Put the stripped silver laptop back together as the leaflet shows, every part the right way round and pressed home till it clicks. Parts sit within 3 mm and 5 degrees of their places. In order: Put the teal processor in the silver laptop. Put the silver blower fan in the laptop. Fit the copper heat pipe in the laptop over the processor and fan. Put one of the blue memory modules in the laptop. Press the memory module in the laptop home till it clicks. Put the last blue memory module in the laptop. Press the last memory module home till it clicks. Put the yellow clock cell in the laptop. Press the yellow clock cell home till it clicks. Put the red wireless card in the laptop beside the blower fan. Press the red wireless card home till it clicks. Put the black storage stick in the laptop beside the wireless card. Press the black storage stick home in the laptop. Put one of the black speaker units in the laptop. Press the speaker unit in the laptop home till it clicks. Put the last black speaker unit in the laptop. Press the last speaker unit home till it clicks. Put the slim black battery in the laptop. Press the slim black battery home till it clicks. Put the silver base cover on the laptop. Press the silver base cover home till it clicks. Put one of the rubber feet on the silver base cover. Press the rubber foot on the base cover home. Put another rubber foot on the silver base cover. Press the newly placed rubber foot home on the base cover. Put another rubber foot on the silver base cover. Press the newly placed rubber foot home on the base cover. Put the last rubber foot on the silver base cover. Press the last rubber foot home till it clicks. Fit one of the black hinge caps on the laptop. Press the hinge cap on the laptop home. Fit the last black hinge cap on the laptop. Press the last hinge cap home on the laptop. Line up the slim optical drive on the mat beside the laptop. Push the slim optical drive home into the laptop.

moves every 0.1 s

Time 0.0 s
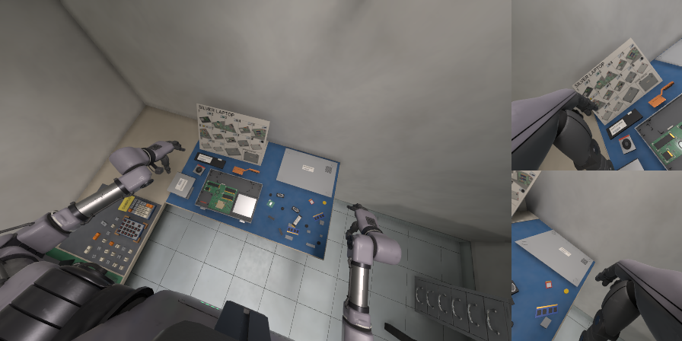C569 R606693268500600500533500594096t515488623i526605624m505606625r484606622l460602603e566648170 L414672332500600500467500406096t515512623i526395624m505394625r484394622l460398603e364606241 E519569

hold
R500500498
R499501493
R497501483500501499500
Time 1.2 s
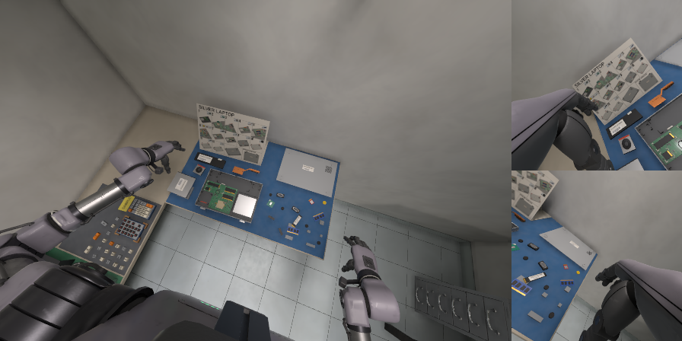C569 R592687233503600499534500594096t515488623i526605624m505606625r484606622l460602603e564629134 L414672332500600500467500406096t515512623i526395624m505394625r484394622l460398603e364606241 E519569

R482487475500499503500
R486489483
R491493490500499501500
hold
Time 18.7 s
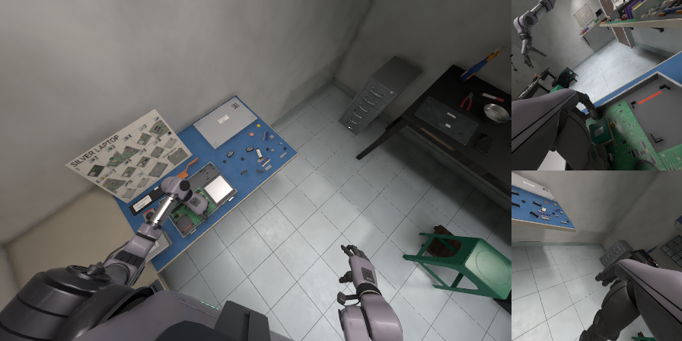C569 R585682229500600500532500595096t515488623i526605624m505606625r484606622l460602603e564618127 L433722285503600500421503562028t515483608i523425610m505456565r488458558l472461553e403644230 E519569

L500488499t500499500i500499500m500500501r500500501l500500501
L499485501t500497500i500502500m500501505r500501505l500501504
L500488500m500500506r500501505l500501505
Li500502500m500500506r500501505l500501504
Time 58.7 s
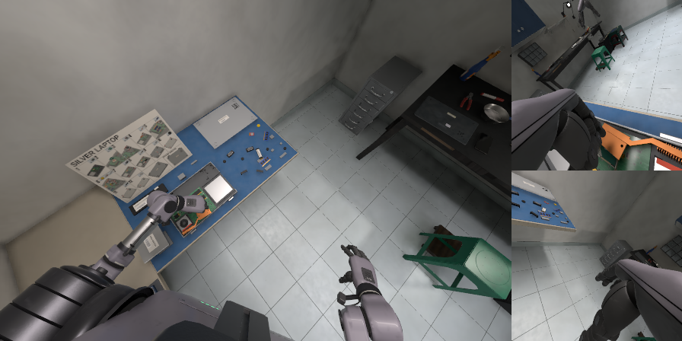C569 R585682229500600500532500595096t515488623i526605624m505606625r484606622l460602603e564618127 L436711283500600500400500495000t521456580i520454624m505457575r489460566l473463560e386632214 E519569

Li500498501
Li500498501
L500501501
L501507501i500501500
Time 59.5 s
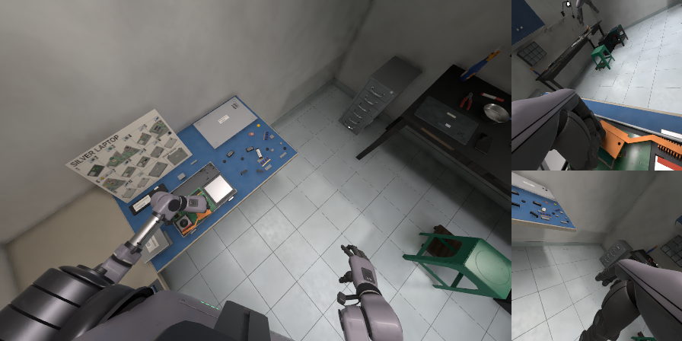C569 R585682229500600500532500595096t515488623i526605624m505606625r484606622l460602603e564618127 L436716284500600500400500495000t521456580i520454624m505457575r489460566l473463560e391635215 E519569

L500505500
L500503500
hold
Li500498501
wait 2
Li500497501
hold
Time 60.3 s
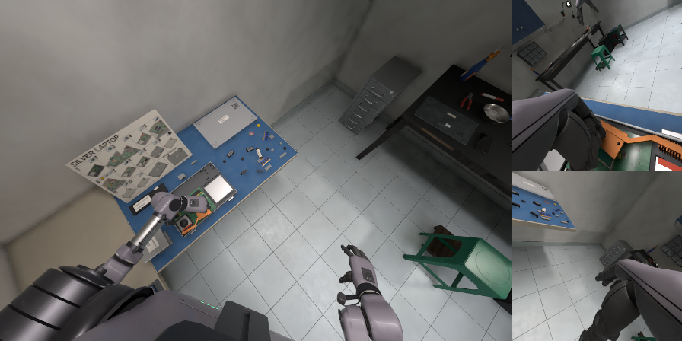C569 R585682229500600500532500595096t515488623i526605624m505606625r484606622l460602603e564618127 L437717284500600500400500495000t521456580i520454624m505457575r489460566l473463560e392636215 E519569

L498502500
L497502501i500498501
L497502502
L497502503
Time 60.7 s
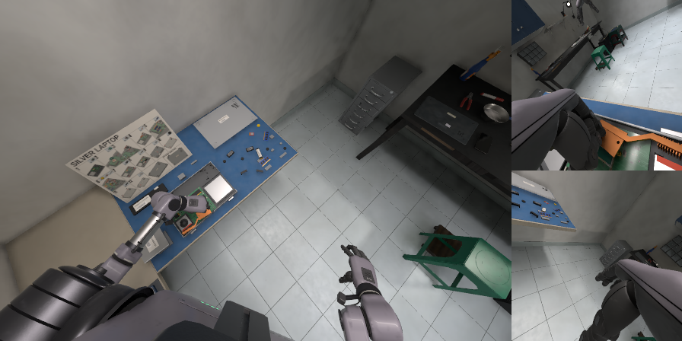C569 R585682229500600500532500595096t515488623i526605624m505606625r484606622l460602603e564618127 L436717284500600500400500495000t521456580i520452625m505457575r489460566l473463560e391636215 E519569

L497503503i500499500
L496503504
L496503504i500499501
L496503504i500497501
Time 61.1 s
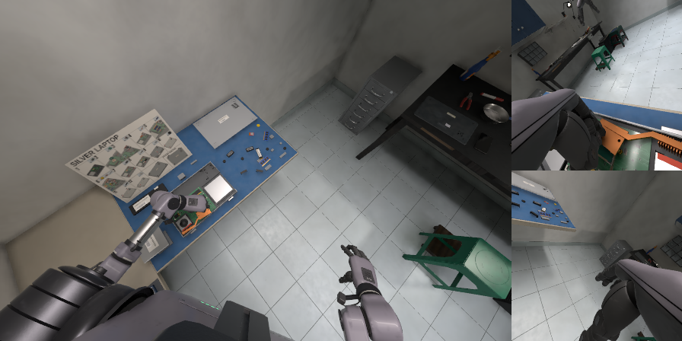C569 R585682229500600500532500595096t515488623i526605624m505606625r484606622l460602603e564618127 L435717284501600499400501495000t521456580i521451625m505457575r489460566l473463560e390635216 E519569

L495503504i500499500
L495504504
L495505504i500501500
L495505505
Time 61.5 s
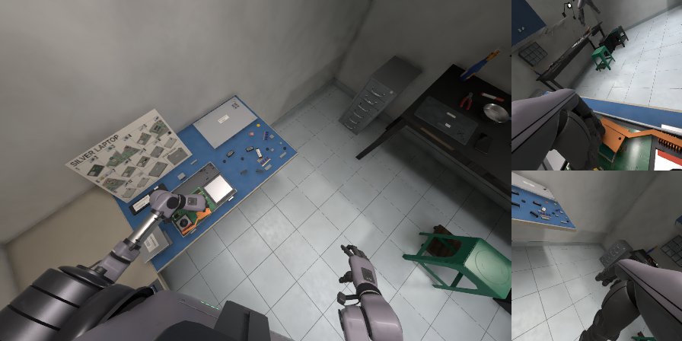C569 R585682229500600500532500595096t515488623i526605624m505606625r484606622l460602603e564618127 L435716285501600499400501495000t521456580i521449626m505457575r489460566l473463560e389635217 E519569

Li500502499
L497505505i500504499
L497505505i500503499
L495505505i499508497
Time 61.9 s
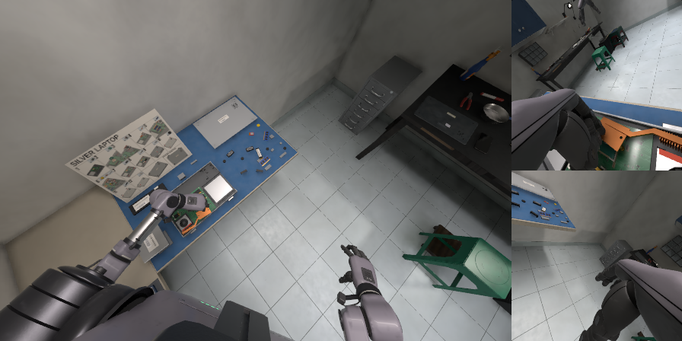C569 R585682229500600500532500595096t515488623i526605624m505606625r484606622l460602603e564618128 L435716286501600499400501495000t521456580i521449626m505457575r489460566l473463560e389635218 E519569

L494505504i500504499
L493506502
L494506500i500505498
L496506498i499507498
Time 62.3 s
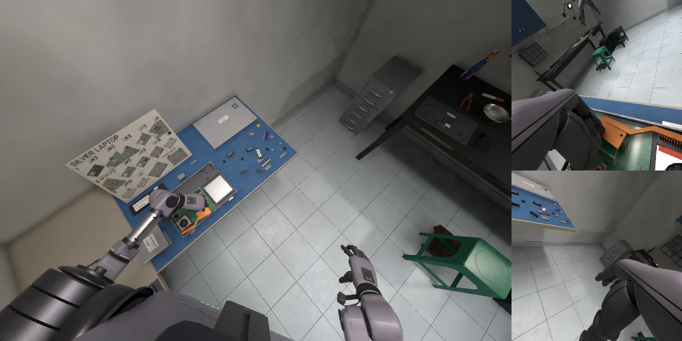C569 R585682229500600500532500595096t515488623i526605624m505606625r484606622l460602603e564618127 L434716286501600500400501495000t521456580i521448626m505457575r489460566l473463560e389634218 E519569

L497506498i499507498
L498506498
L499506498i499509497
L499505499
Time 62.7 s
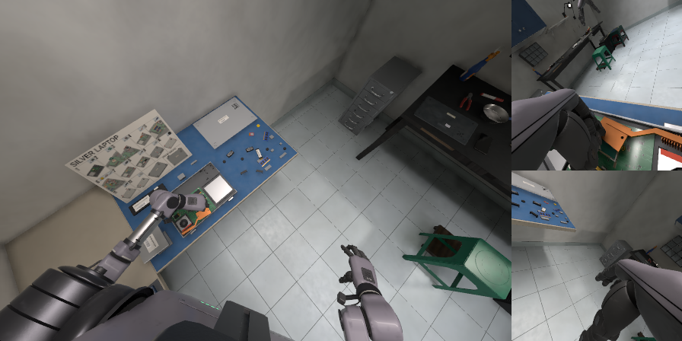C569 R585682229500600500532500595096t515488623i526605624m505606625r484606622l460602603e564618127 L435716286501600500400501495000t521456580i520452625m505457575r489460566l473463560e389635217 E519569

L496506500500500501500i499508497
L494506500
L493507500
hold
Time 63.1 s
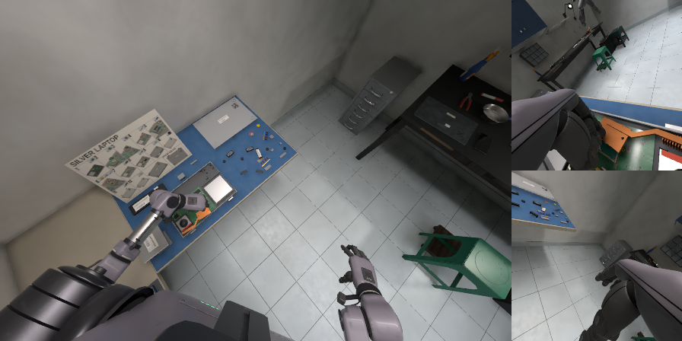C569 R585682229500600500532500595096t515488623i526605624m505606625r484606622l460602603e564618127 L435716286502600500400502495000t521456580i520453625m505457575r489460566l473463560e389635217 E519569

L494500500
L494493500
L497487500
L501483500i500499500
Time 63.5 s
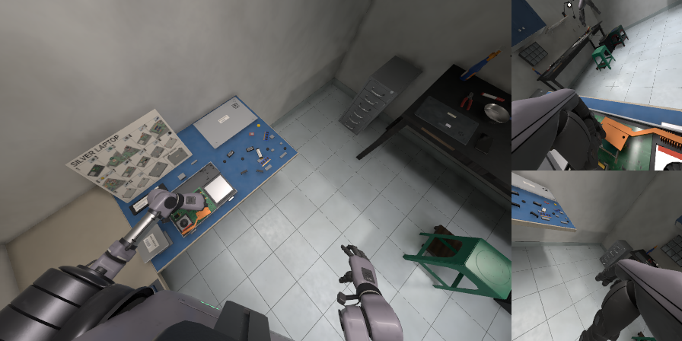C569 R585682229500600500532500595096t515488623i526605624m505606625r484606622l460602603e564618127 L434713286500600500400500495000t521456580i520457623m505457575r489460566l473463560e387633217 E519569

L500489500i500498501
L499496500
hold
Li500498501
L501501499
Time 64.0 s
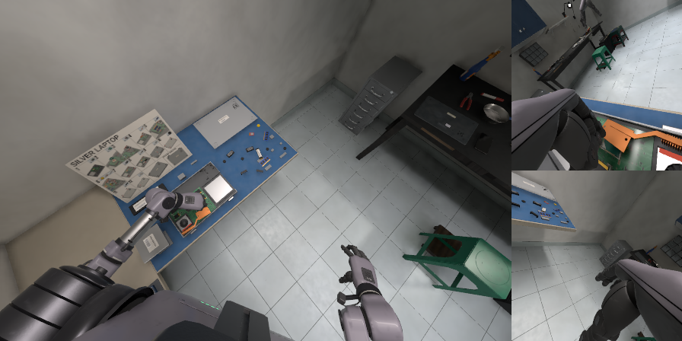C569 R585682229500600500532500595096t515488623i526605624m505606625r484606622l460602603e564618127 L434711286500600500400500495000t521456580i520454624m505457575r489460566l473463560e385631217 E519569

L504506495
L506511491
L505513492
L502512496
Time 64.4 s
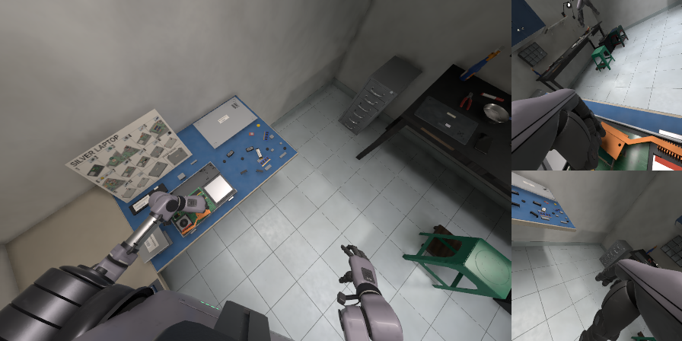C569 R585682229500600500532500595096t515488623i526605624m505606625r484606622l460602603e564618127 L436715283500600500400500495000t521456580i520454624m505457575r489460566l473463560e388634215 E519569

L500509500
L500506501
L500503500
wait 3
Li500498501
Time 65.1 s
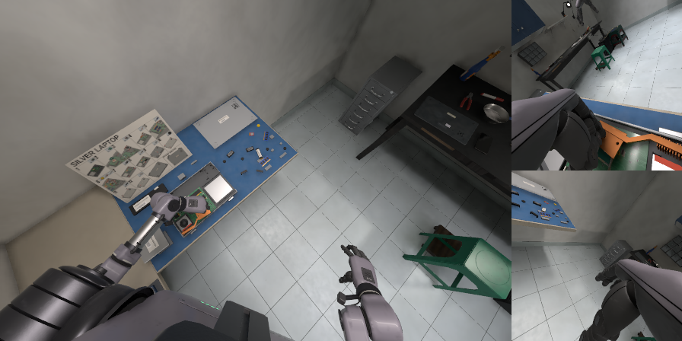C569 R585682229500600500532500595096t515488623i526605624m505606625r484606622l460602603e564618127 L436717283500600500400500495000t521456580i520454624m505457575r489460566l473463560e390635215 E519569

L500501499
L501502498
Li500498501
L502502498
L502502498i500497501
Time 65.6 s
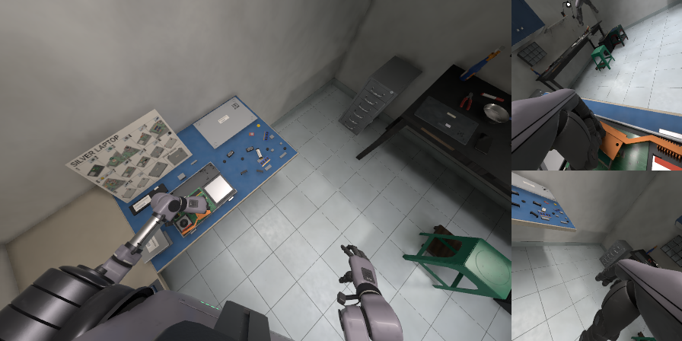C569 R585682229500600500532500595096t515488623i526605624m505606625r484606622l460602603e564618127 L436717283500600500400500495000t521456580i520454624m505457575r489460566l473463560e391636214 E519569

L502501498
L502501498
L502501498i500497501
hold
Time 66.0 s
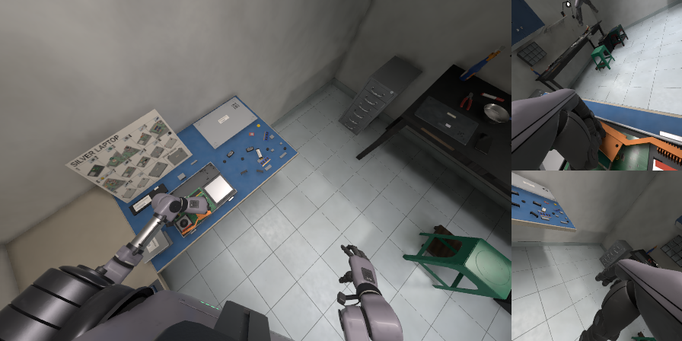C569 R585682229500600500532500595096t515488623i526605624m505606625r484606622l460602603e564618127 L437717282500600500400500495000t521456580i520454624m505457575r489460566l473463560e392636214 E519569

L502501499
L501501500
L500501501i500495502
L498501500
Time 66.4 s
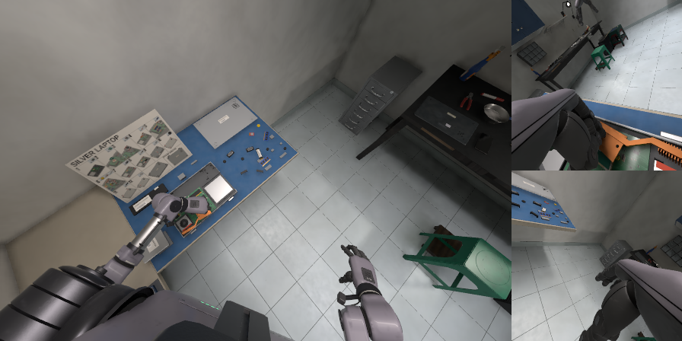C569 R585682229500600500532500595096t515488623i526605624m505606625r484606622l460602603e564618127 L437717283500600500400500495000t521456580i520454624m505457575r489460566l473463560e392636214 E519569

L498501498
L498501497
L500501496
L501501495
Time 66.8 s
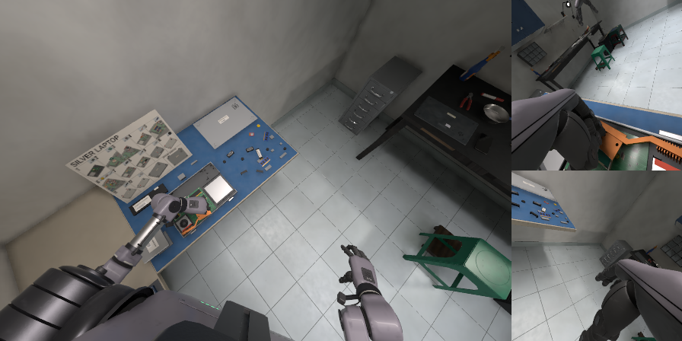C569 R585682229500600500532500595096t515488623i526605624m505606625r484606622l460602603e564618127 L436717282500600501400500495000t521456580i520452625m505457575r489460566l473463560e391636213 E519569

L503502495i500498501
L504502496i500498501
L504502498
L501502498i500495502
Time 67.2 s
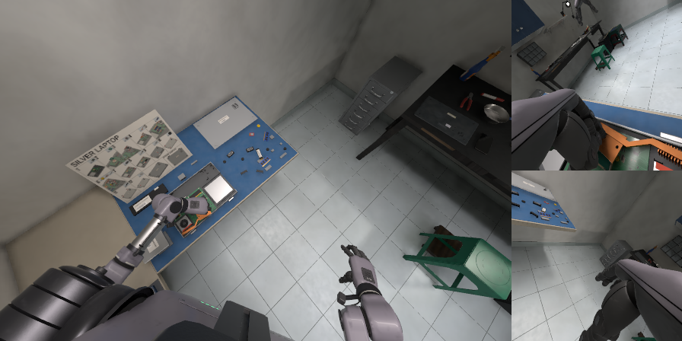C569 R585682229500600500532500595096t515488623i526605624m505606625r484606622l460602603e564618127 L437717282500600501400500495000t521456580i520456623m505457575r489460566l473463560e392636213 E519569

L499502499
L499503499
Li501493502
L500497498
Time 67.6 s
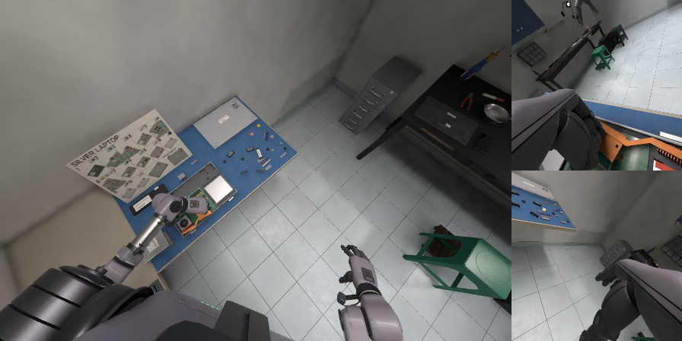C569 R585682229500600500532500595096t515488623i526605624m505606625r484606622l460602603e564618127 L437717282500600500400500495000t521456580i520455624m505457575r489460566l473463560e392636213 E519569

L500489498
L501484499i501493502
L500483500i500496501
L500489500i500499500
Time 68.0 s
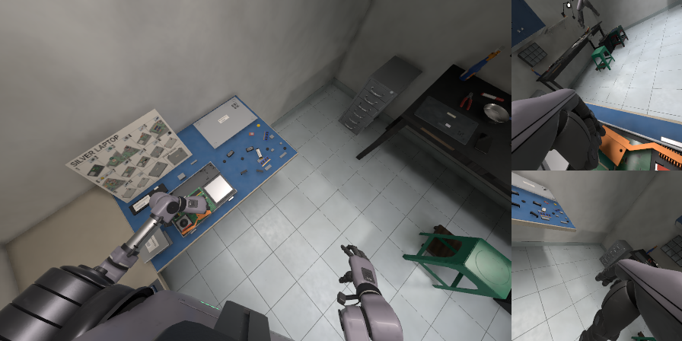C569 R585682229500600500532500595096t515488623i526605624m505606625r484606622l460602603e564618127 L437712282500600500400500495000t521456580i520452625m505457575r489460566l473463560e388633213 E519569

hold
hold
Li500498501
L500501501i500498501
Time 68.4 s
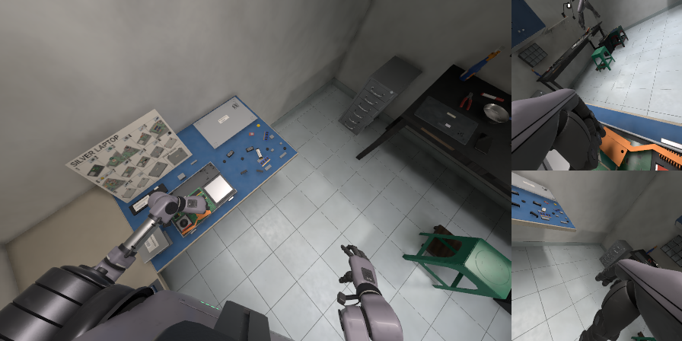C569 R585682229500600500532500595096t515488623i526605624m505606625r484606622l460602603e564618127 L437711282500600500400500495000t521456580i520454624m505457575r489460566l473463560e387633213 E519569

L499506502i500499500
L497512502
L497514502
L497512501
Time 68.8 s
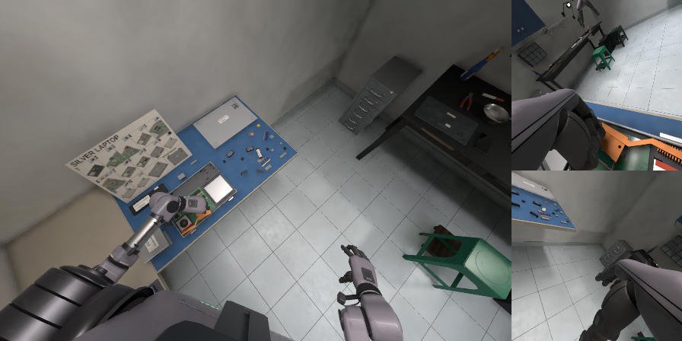C569 R585682229500600500532500595096t515488623i526605624m505606625r484606622l460602603e564618127 L436715283500600500400500495000t521456580i520453624m505457575r489460566l473463560e389634214 E519569

L499508501
L499505501
L500503500
L499502500i500496502
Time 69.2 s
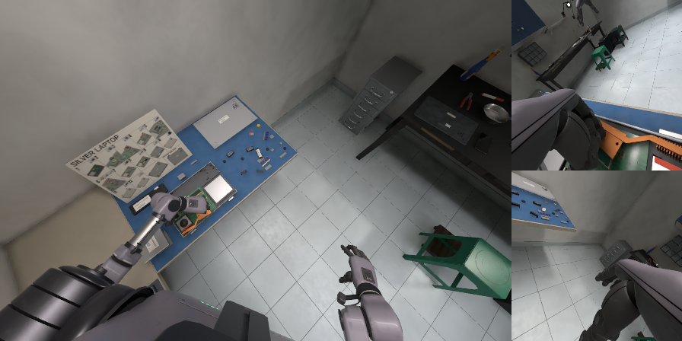C569 R585682229500600500532500595096t515488623i526605624m505606625r484606622l460602603e564618127 L436717283501600500400501495000t521456580i520453624m505457575r489460566l473463560e391635214 E519569

Li500497502
Li500498501
Li500501500
Li500500499
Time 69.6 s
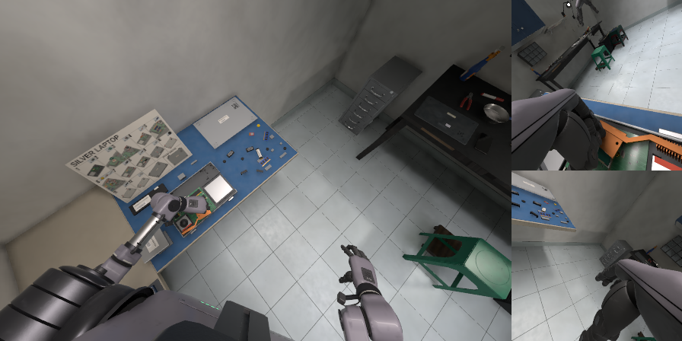C569 R585682229500600500532500595096t515488623i526605624m505606625r484606622l460602603e564618127 L436717283500600500400500495000t521456580i520454624m505457575r489460566l473463560e391635214 E519569

Li500499500
L499501499i500501500
L500501499i500499501
L501502498i500501500
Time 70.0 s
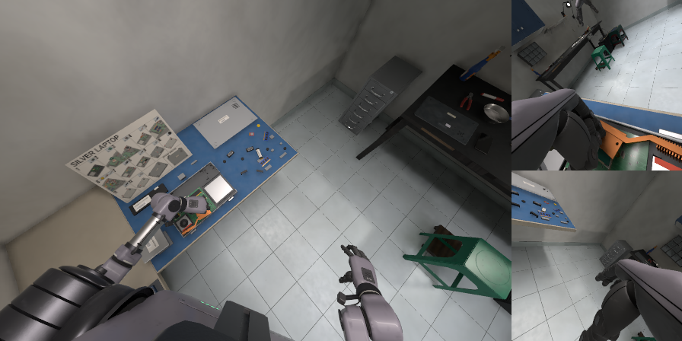C569 R585682229500600500532500595096t515488623i526605624m505606625r484606622l460602603e564618127 L436717283500600500400500495000t521456580i520454624m505457575r489460566l473463560e391635214 E519569

Li500499500
L501501498
L502501498i500498501
L502501498
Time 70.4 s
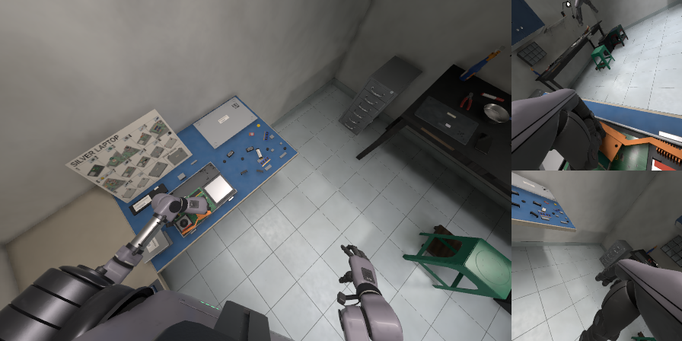C569 R585682229500600500532500595096t515488623i526605624m505606625r484606622l460602603e564618127 L437717282500600500400500495000t521456580i520455624m505457575r489460566l473463560e392636214 E519569

L502501498
L502501499i500496501
hold
L501500500
L500500500
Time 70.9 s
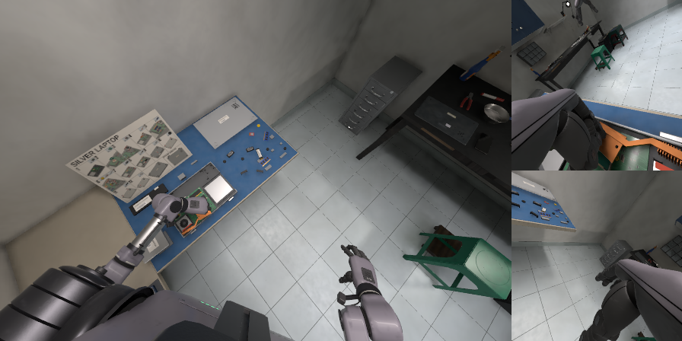C569 R585682229500600500532500595096t515488623i526605624m505606625r484606622l460602603e564618127 L437717282500600500400500495000t521456580i520456623m505457575r489460566l473463560e392636213 E519569

L499500500
L498501498i500495502
L499501497
L500501496i500495502
